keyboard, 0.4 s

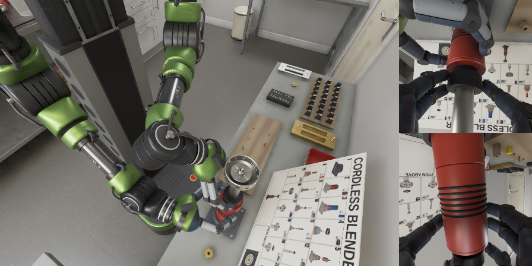R 78 535 174, 96 14 26, -26 0 97, 53, tips 0 -36 145, 12 35 146, -12 35 146. L 81 476 179, 52 77 -37, 58 0 81, 43, tips 0 30 146, 12 -31 147, -12 -30 147. Base. Camera 1434, 0 79 61, 100 0 0

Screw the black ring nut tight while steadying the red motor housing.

R> s1 q9 x15 L> d1 e18 x18 thumb 0 -13 -5 index 0 11 -3 middle 0 10 -3
